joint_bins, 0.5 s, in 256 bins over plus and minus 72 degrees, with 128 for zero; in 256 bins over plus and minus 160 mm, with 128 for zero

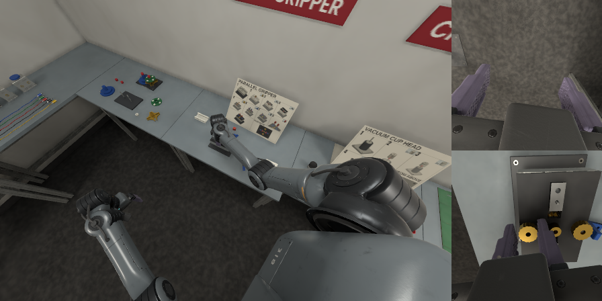R joints 24 5 13 62 22 -87 -56, 537 -396 962, -1 0 -100, 34 -94 0, 29. L joints 29 -4 -5 70 -4 -99 11, 587 173 1056, 0 0 -100, 0 -100 0, 94. Torso joints 678. Base. Camera 200 -49 1791, 29 -35 -89, -77 -64 0

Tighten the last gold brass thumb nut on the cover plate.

125 133 133 130 71 127 69 80 128 128 128 128 128 128 128 255 128 128 128 128
